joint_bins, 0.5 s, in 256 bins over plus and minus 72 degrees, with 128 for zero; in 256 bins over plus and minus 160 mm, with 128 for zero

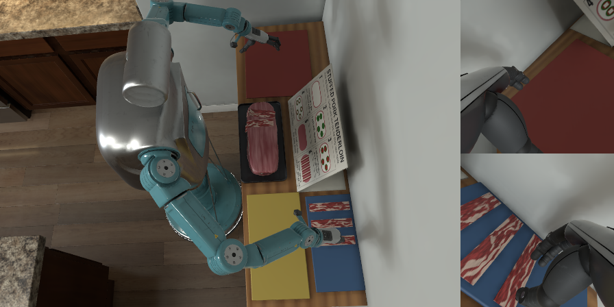R joints 59 57 -87 76 47 -30 48, 532 -411 915, 0 0 -100, 100 -7 0, 45, tips 15 17 124, 21 77 125, 4 77 125. L joints -10 61 -2 112 46 -52 20, 405 411 983, 0 0 -100, -100 7 0, 96, tips 15 33 110, 21 -125 110, 4 -127 111. Torso joints 452. Base. Camera 288 -636 2367, -4 39 -92, 99 -11 -9

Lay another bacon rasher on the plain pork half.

122 121 128 116 126 135 128 120 128 128 128 128 128 128 128 128 128 128 128 128 128 128 128 128 255 128 128 128 128 128 128 128 128 128 128 128 128 128
